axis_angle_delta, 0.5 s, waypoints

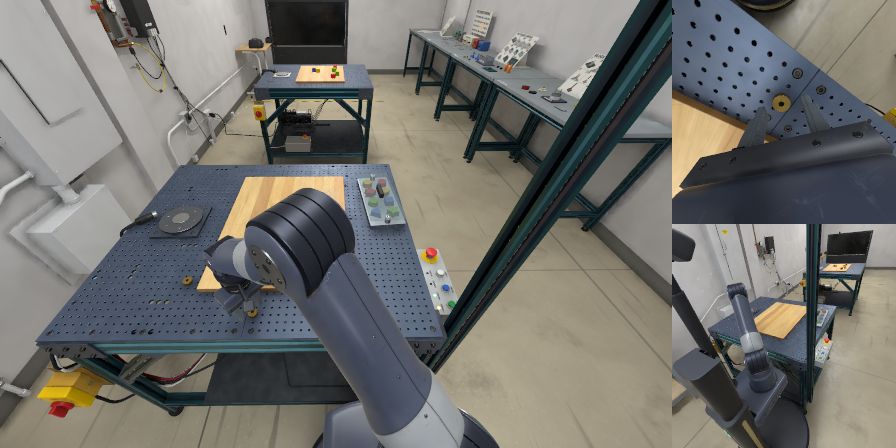R 384 391 39, 0 0 -100, -77 63 0, 50. Base. Head 0 43. Camera 24 155 691, 73 0 -68, 0 -100 0

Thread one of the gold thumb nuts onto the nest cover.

position: 0.2 -0.3 -2.1; rotation: 0.60 -0.18 -0.78 0.3
base: 0.0 0.0 0.0
